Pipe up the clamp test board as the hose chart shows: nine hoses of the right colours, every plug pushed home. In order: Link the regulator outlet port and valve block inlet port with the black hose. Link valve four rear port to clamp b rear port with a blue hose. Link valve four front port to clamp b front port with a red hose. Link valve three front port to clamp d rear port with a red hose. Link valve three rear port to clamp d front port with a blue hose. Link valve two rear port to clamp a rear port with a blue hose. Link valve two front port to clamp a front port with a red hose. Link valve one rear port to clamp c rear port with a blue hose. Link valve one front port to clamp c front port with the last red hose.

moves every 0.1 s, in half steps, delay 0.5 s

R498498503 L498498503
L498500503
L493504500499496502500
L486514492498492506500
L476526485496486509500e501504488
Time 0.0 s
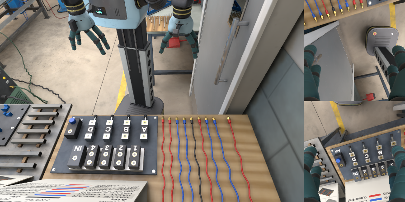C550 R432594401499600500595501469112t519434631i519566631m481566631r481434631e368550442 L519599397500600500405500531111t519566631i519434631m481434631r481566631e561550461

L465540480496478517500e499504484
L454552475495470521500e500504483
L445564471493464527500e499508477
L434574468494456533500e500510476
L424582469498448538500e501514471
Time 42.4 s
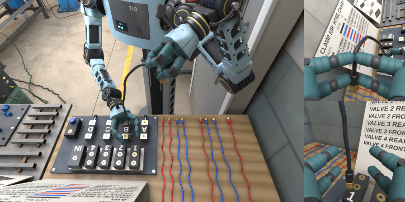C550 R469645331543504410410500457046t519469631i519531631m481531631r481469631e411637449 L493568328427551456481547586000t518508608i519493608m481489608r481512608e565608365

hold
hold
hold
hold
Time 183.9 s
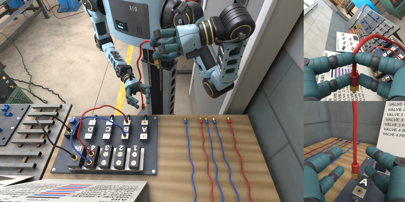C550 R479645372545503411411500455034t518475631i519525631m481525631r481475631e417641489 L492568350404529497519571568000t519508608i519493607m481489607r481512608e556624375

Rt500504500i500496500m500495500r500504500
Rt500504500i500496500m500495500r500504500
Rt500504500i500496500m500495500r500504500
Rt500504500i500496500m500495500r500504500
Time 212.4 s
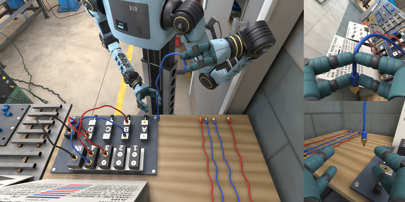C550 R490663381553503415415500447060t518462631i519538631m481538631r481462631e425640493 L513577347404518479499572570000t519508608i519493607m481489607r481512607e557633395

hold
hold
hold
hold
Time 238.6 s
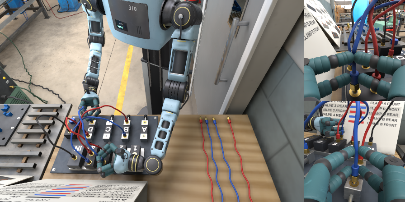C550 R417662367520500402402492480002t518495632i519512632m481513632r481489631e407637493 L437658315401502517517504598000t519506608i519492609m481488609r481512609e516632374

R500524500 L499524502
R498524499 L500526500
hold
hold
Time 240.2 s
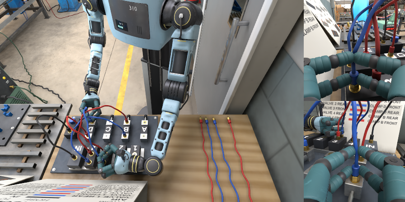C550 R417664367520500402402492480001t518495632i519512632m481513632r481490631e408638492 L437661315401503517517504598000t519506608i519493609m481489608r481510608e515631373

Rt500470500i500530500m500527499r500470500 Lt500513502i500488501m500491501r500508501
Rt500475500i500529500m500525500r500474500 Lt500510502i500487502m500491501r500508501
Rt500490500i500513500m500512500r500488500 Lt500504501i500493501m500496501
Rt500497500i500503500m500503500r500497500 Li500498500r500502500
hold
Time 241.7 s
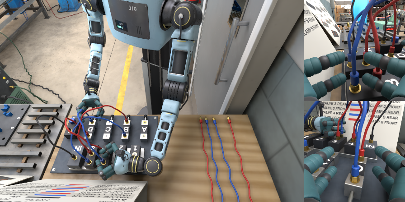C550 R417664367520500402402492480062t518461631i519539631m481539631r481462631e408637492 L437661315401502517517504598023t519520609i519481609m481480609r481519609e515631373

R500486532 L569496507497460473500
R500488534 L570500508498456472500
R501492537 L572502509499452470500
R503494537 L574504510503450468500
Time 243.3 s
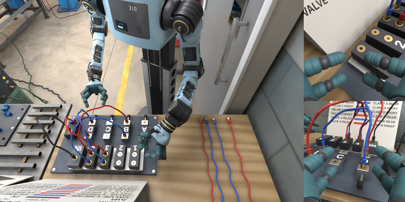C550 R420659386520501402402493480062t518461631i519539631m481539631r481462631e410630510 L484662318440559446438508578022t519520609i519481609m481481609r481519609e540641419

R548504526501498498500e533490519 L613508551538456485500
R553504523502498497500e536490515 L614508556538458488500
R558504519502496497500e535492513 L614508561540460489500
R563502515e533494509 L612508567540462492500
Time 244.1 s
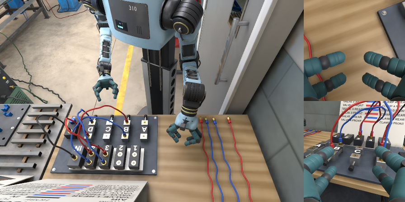C550 R433660396522502402403495478062t518461631i519539631m481539631r481462631e418625518 L522664332485587453407503536022t519520609i519481609m481481609r481519609e536639431

R569484482 L572536585543480498500
R557480479502498497500 L554546572537486499500
R537480479 L532554552527492500500
R520482482 L516554533517496500500
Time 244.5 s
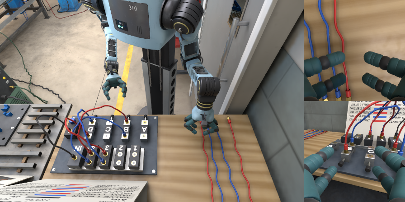C550 R445660397524503403403497476062t518461631i519539631m481539631r481462631e424625519 L541666345497596472401501516022t519520609i519481609m481481609r481519609e539638432

R507488490500500497500 L505540518510498500500
hold
hold
hold
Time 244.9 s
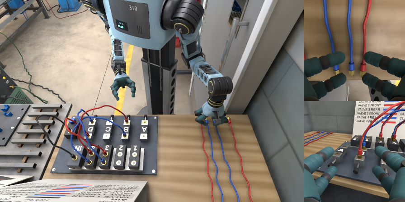C550 R457657394525503403403499475062t518461631i519539631m481539631r481462631e430626517 L554672359500600494400500505022t519520609i519481609m481481609r481519609e541636435

hold
hold
R498500499
R497500498
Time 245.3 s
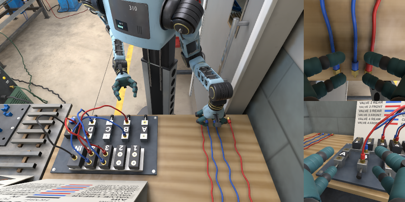C550 R458655393525503403403500475062t518461631i519539631m481539631r481462631e431627516 L555678363500600500400500503022t519520609i519481609m481481609r481519609e541636436

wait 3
L499506502t500498500i500501500m500501500r500499500
L500512503t500496498i500506497m500506497r500494497
L500524503t500497500i500503500m500503500r500497500
L502532504t500495497i500508496m500508496r500492496
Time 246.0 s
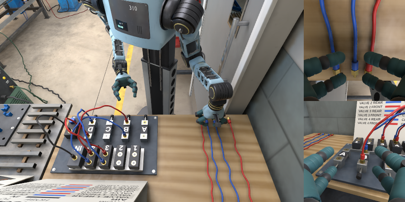C550 R458655392525503403403500475062t518461631i519539631m481539631r481462631e430627516 L555678363500600500400500503022t519520609i519481609m481481609r481519609e541636436

L499532504t500500501i500499501m500499501r500500501
L499528502i500499501m500499501
L499524502
L500520500
L497516500i500499501
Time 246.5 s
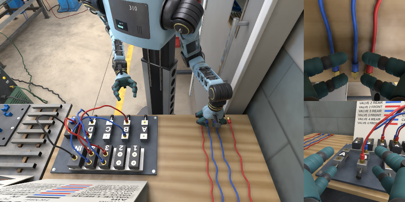C550 R458655392525503403403500475062t518461631i519539631m481539631r481462631e430627516 L555680363500600500400500503016t519517608i519484608m481484608r481516608e540636437

L497510500
L496510499
L496512499m500499501
Lm500499502r500502502
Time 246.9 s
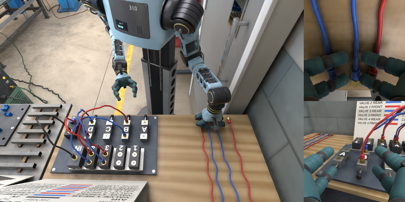C550 R458655392525503403403500475062t518461631i519539631m481539631r481462631e430627516 L556685363500600500400500503015t519516609i519485608m481485608r481515609e539636437

Lr500503503
hold
Lr500504504
Lm500498503
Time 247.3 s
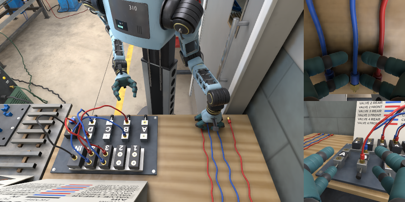C550 R458655392525503403403500475062t518461631i519539631m481539631r481462631e430627516 L555687363500600500400500503016t519516609i519484609m481484608r481515608e539636437

Lr500505505
Lt500507500i500494500m500491504r500513505
Lt500506500m500489503r500515505
Lm500489503r500515505
Lt500502500i500497500m500490503r500510503
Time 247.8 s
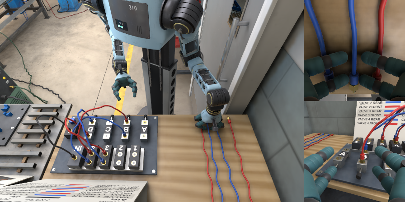C550 R458655393525503403403500475062t518461631i519539631m481539631r481462631e430627516 L555687363500600500400500503016t519516609i519484609m481484608r481514607e539636437

Lm500492503
hold
hold
Lr500505503
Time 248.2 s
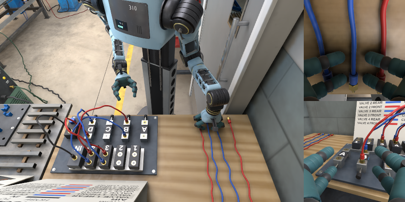C550 R458655393525503403403500475062t518461631i519539631m481539631r481462631e430627516 L555687363500600501400500503024t519521609i519480609m481481608r481520609e539636437

Li500499501m500496503
R501502498 Li500498501r500504503
Lm500497503
hold
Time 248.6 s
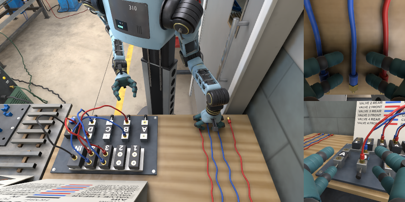C550 R458655393525503403403500475062t518461631i519539631m481539631r481462631e430627516 L555687363500600500400500503028t519522609i519478609m481476609r481524609e539636437

Lt500496501i500504501m500503502r500497502
Lm500505501r500496501
Lt500495500i500505500m500505500r500495500
Lt500495500i500505500m500505500r500495500
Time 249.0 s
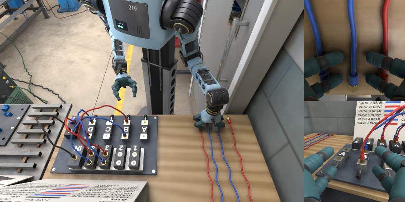C550 R458655393525503403403500475062t518461631i519539631m481539631r481462631e430627516 L555687363500600500400500503028t519522609i519478609m481475609r481524609e539636437

Lt500495500i500505500m500505500r500495500
L502510501t500495500i500505500r500495500
Lt500495501i500504501m500504501r500496501
Lt500496501i500504501m500504501r500496501
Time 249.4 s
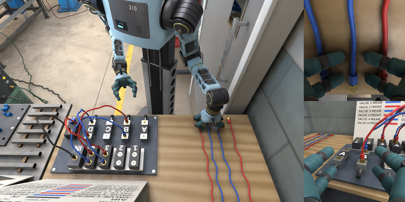C550 R458656393525503403403500475062t518461631i519539631m481539631r481462631e431627516 L555687363500600500400500503022t519519609i519481609m481478609r481522609e539636437

Lt500496501i500504501m500504501r500496501
Lt500496501i500504501m500504501r500496501
Lt500496501i500504501m500499501r500501501
Lt500495500i500505500
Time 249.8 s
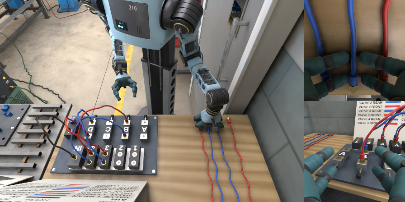C550 R458656393525503403403500475062t518461631i519539631m481539631r481462631e431627516 L555687363500600500400500503010t519513608i519486608m481484608r481517608e539636437

Lt500498499i500503499m500503499r500497499
Lt500495496i500508495m500508495r500491495
Lt500493494i500512491m500513492r500487492
Lt500492493i500513490m500512491r500488491
Lt500492494i500512491
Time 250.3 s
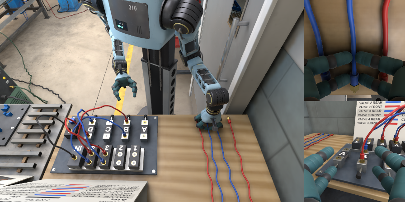C550 R458656393525503403403500475062t518461631i519539631m481539631r481462631e431627516 L555687363500600500400500503002t519508609i519490609m481487609r481513609e539636438

Lm500511492
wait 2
L501488496500498500500
L499468487497496500500
L498446464492492501500
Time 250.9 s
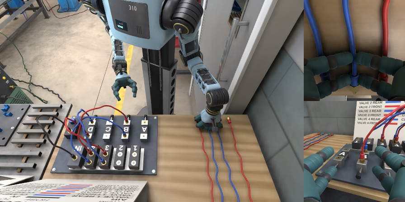C550 R458656393525503403403500475062t518461631i519539631m481539631r481462631e431627516 L555687363500600500400500503001t519508608i519490608m481489608r481512608e539636438

L498432444484490501500e508512464
L498420423476484500500e507516451
L500414410467482501500
L502404401462480502500
L502400401459482503500
L502392404458484504500
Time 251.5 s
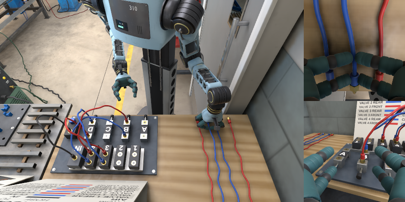C550 R458656392525503403403500475062t518461631i519539631m481539631r481462631e430627516 L555682360499600497400499500001t519508608i519490608m481489608r481512608e539636436

L503388406458486504500
L501384412458490504500
L498380416458494504500e510502424
L493376419459498503500e515496420
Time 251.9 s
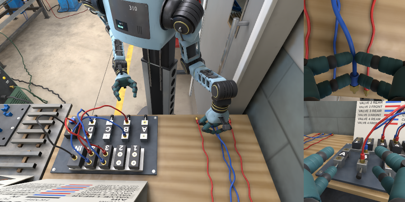C550 R458656392525503403403500475062t518461631i519539631m481539631r481462631e431627516 L555667344499598478401497490001t519508608i519490608m481489608r481512608e539639427

L490374424462504502500e517490417
L488378433464508502500e516486418
L484386442467512501500e515482423
L483398454473514500500e516480433
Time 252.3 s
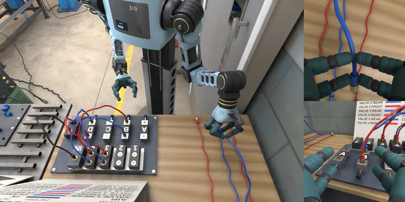C550 R458656392525503403403500475062t518461631i519539631m481539631r481462631e431627516 L555647327499589455402491484001t519508608i519490608m481489608r481512608e539641414

L481410465477516498500
L480420473481518496500
L479426478483520496500e529476459
L477428481485522497500i500511492e551470470
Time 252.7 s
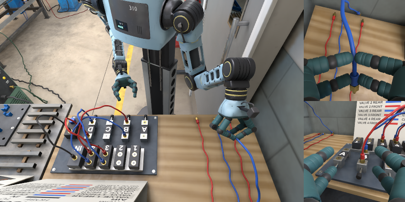C550 R458656392525503403403500475062t518461631i519539631m481539631r481462631e430627516 L554626314497578437402486489001t519507608i519491608m481489608r481512608e542640400

L474430484485522497500e567464481
L471430489483526496500e574460489
L466428493485530494500e565458485
L458424497484536491500e563452481
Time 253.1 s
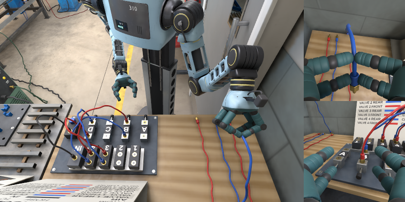C550 R458656392525503403403500475062t518461631i519539631m481539631r481462631e431627516 L551612308492570429401486498000t519507608i519491608m481489608r481512608e545637389

L450422501483542490500e552452475
L443424508482548487500
L441428514482550487500
L438436522482552487500e528458478
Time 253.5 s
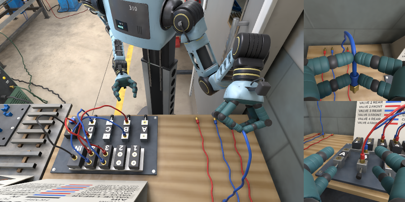C550 R458656392525503403403500475062t518461631i519539631m481539631r481462631e430627516 L546599304483563424402490514000t519507608i519491608m481489608r481512608e555631384

L437444527484552488500e530460485
L437450534484552488500
L436456538484554488500
L435462540484554488500
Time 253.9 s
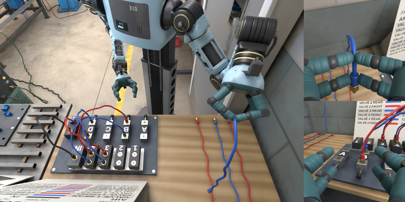C550 R458656392525503403403500475062t518461631i519539631m481539631r481462631e430627516 L539587304471558424406498535000t519507608i519491608m481489608r481512608e564622380

L436468543484554488500
L436474545483552490500
L437478548481552492500
L437482551483552493500
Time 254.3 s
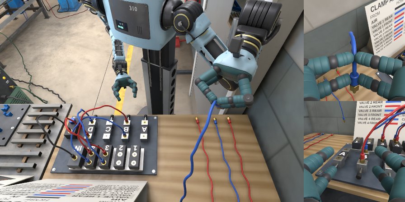C550 R458656392525503403403500475062t518461631i519539631m481539631r481462631e430627516 L528577308453555430421509560000t519507608i519492607m481489608r481512608e569615376

L436484553482552495500
L436488555482552495500
L436492555482552497500
L438494557482550497500
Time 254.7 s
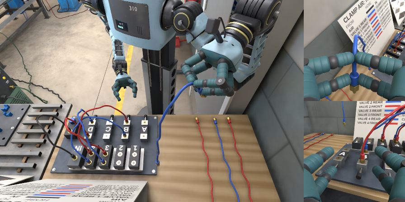C550 R458656392525503403403500475062t518461631i519539631m481539631r481462631e430627516 L516571316436552444447523582000t519507608i519492607m481489608r481512608e569612373

L437496558483550500500
L438500559482550502500
L438502559483550503500
L441504559485548504500
